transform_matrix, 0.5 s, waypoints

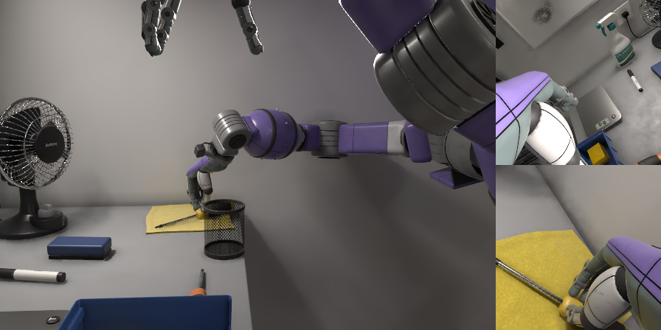R 596 -374 32, 0 0 -100, 59 -81 0, 10, tips 16 34 123, 21 58 125, 4 59 125, -13 62 121. L 557 111 384, 0 0 -100, -100 0 0, 96, tips 15 12 123, 21 -106 124, 4 -106 125, -13 -107 122. Camera 537 657 354, -5 -98 -21, -100 5 0
right matrix: 0.809 0.587 0.003 0.596 0.587 -0.809 0.000 -0.374 0.003 0.002 -1.000 0.032; gripper: 0.010; thumb: 0.016 0.034 0.123; index: 0.021 0.058 0.125; middle: 0.004 0.059 0.125; ring: -0.013 0.062 0.121
left matrix: 0.001 -1.000 -0.001 0.557 -1.000 -0.001 -0.001 0.111 0.001 0.001 -1.000 0.384; gripper: 0.096; thumb: 0.015 0.012 0.123; index: 0.021 -0.106 0.124; middle: 0.004 -0.106 0.125; ring: -0.013 -0.107 0.122

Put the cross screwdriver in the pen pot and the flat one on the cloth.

right matrix: 0.809 0.588 -0.002 0.596 0.588 -0.809 0.000 -0.374 -0.002 -0.001 -1.000 0.032; gripper: 0.042; thumb: 0.015 0.013 0.125; index: 0.021 0.080 0.126; middle: 0.004 0.078 0.126; ring: -0.013 0.082 0.122
